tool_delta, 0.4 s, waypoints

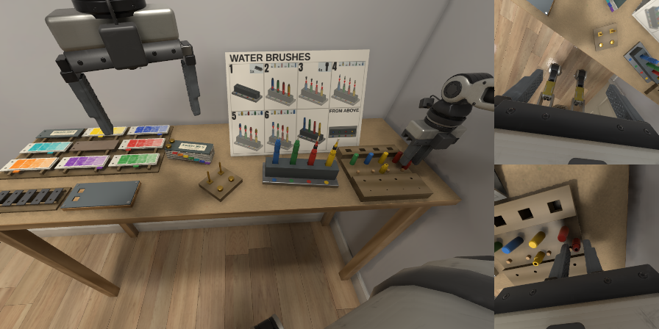R 463 399 417, 0 100 0, 100 0 6, 24. L -135 154 256, 0 100 0, 91 0 41, 110. Camera 447, 0 71 71, 100 0 0

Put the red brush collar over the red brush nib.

R500499510500500500500 L500500500
